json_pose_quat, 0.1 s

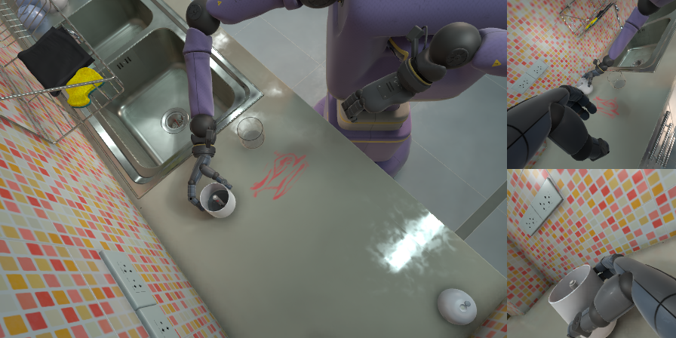R 543 -515 60, 71 66 -25, 68 -73 1, 74, tips 18 -5 106, 26 85 106, 7 85 106. L 375 -150 226, -1 -3 -100, -37 93 -3, 46, tips 17 -9 106, 26 -71 107, 7 -71 107. Camera 725 -290 846, -31 -15 -94, -7 99 -13
{"right": {"position": [0.543, -0.515, 0.060], "rotation": [0.221, -0.735, -0.294, -0.569], "gripper": 0.074, "thumb": [0.018, -0.005, 0.106], "index": [0.026, 0.085, 0.106], "middle": [0.007, 0.085, 0.106]}, "left": {"position": [0.375, -0.150, 0.226], "rotation": [0.007, 0.187, -0.982, 0.014], "gripper": 0.046, "thumb": [0.017, -0.009, 0.106], "index": [0.026, -0.071, 0.107], "middle": [0.007, -0.071, 0.107]}}

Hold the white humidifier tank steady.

{"right": {"position": [0.543, -0.514, 0.058], "rotation": [0.223, -0.736, -0.293, -0.568], "gripper": 0.076, "thumb": [0.018, -0.007, 0.106], "index": [0.026, 0.087, 0.106], "middle": [0.007, 0.087, 0.106]}, "left": {"position": [0.376, -0.150, 0.226]}}
